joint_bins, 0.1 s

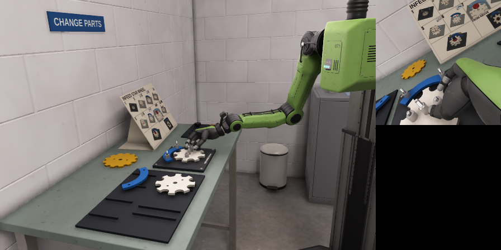R joints -1 20 94 -30 95, 585 -286 48, 74 46 -50, 51 -86 -4, 20, tips 15 25 125, 14 74 125, 6 44 74, -10 40 66. Torso joints 785. Base. Camera 866 895 512, -21 -93 -29, -97 24 -5

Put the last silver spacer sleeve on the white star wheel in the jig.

125 133 140 119 133 46 128 128 128 129 126 128 128 128 128 128 128 128 128 128 128 128
